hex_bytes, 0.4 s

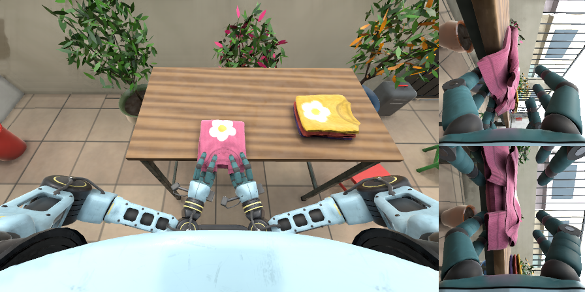R 58 551 244, -29 0 96, 0 -100 0, 75, tips 19 -44 131, 19 47 131, -19 46 131, -19 -47 131. L -34 551 245, 30 0 95, 0 -100 0, 74, tips 19 45 131, 19 -46 131, -19 -46 131, -19 46 131. Base. Head 0 60. Camera 568, 0 87 50, 100 0 0

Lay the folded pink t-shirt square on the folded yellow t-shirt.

7FF7F07FD8008008007318008518008007C78008007B58008008448007FF7EF80080080080077C8007AE8008008498008008488008007B5800800800800800800
